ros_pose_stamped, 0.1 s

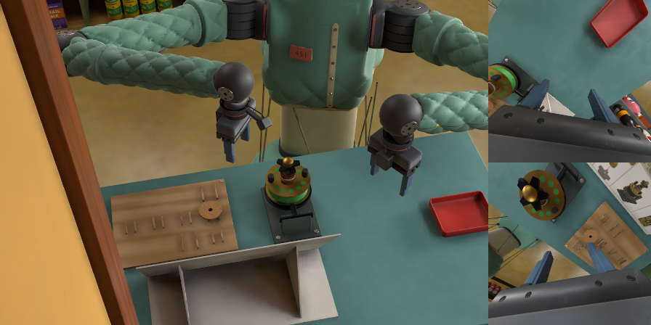R 635 -145 208, 0 0 -100, 95 -30 0, 66. L 689 213 203, 0 0 -100, 62 79 0, 75. Camera 1808 104 1514, -65 -13 -75, -16 99 -4
right_pose: {position: {x: 0.6346, y: -0.1455, z: 0.2075}, orientation: {x: 0.808, y: 0.590, z: -0.002, w: 0.000}}
right_gripper: {position: 0.0665}
left_pose: {position: {x: 0.6891, y: 0.2128, z: 0.2034}, orientation: {x: -0.326, y: -0.945, z: 0.001, w: 0.001}}
left_gripper: {position: 0.0752}

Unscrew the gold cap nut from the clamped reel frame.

right_pose: {position: {x: 0.6342, y: -0.1275, z: 0.2091}, orientation: {x: 0.854, y: 0.521, z: -0.003, w: 0.000}}
right_gripper: {position: 0.0615}
left_pose: {position: {x: 0.6891, y: 0.2128, z: 0.2029}, orientation: {x: -0.326, y: -0.945, z: 0.001, w: 0.001}}
